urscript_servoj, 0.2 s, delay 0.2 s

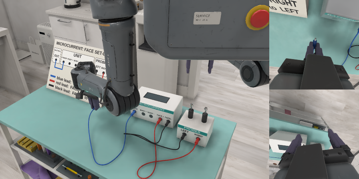R joints 17 -6 -23 81 8 -99 16, 501 -64 974, 0 0 -100, 0 -100 0, 94. L joints -5 -4 43 92 -41 -82 -30, 329 431 862, 7 -4 -100, -45 -89 1, 11. Torso joints 627. Base. Camera -560 128 1549, 83 10 -55, 10 -99 -4
servoj([0.2969, -0.1038, -0.3987, 1.4140, 0.1410, -1.7288, 0.2714]) # right
rq_move(0) # right
servoj([-0.0865, -0.0703, 0.7556, 1.6003, -0.7155, -1.4319, -0.5174]) # left
rq_move(225) # left
set_torso([0.627])
set_base([0.000, 0.000, 0.0000])

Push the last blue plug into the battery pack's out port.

servoj([-0.0854, -0.0250, 0.6526, 1.5382, -0.6476, -1.3845, -0.4786]) # left
rq_move(255) # left
set_base([0.000, 0.000, -0.0002])
